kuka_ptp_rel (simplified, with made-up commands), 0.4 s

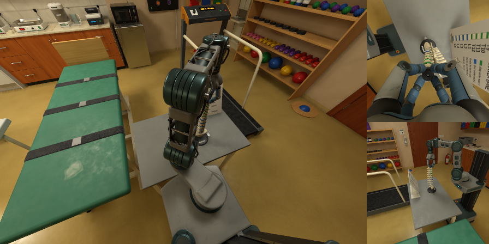R joints -22 68 1 94 2 85 15, 440 -176 414, 0 0 -100, 46 -89 0, 24, tips 0 -20 158, 21 0 158, 0 23 158, -22 0 157. Torso joints 592. Base. Head -22 52. Camera 10 135 858, 58 -23 -78, -37 -93 0

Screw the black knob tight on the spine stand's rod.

PTP_REL {A1 -1.69, A2 3.00, A3 0.73, A4 -0.84, A5 -3.18, A6 -0.10, A7 46.22}
GRIP(9.5)
SET_middle({middle_x 0.0, middle_y -1.5, middle_z -0.6})
